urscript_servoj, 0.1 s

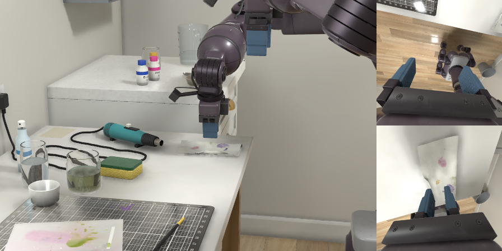R joints 104 38 -89 98 80 -87 81, 620 -24 65, 2 -24 -97, 6 -97 24, 24. L joints 70 99 -16 135 -64 101 -117, 468 306 352, 0 0 -100, 0 -100 0, 94. Torso joints 142. Camera 358 1587 556, 19 -94 -28, -98 -20 0
servoj([1.8133, 0.6561, -1.5574, 1.7067, 1.3996, -1.5099, 1.4119]) # right
rq_move(191) # right
servoj([1.2141, 1.7259, -0.2876, 2.3501, -1.1127, 1.7708, -2.0472]) # left
rq_move(0) # left
set_torso([0.142])

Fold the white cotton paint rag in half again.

servoj([1.7686, 0.7449, -1.5027, 1.7581, 1.3992, -1.4068, 1.3632]) # right
servoj([1.2159, 1.7232, -0.2893, 2.3499, -1.1141, 1.7731, -2.0454]) # left
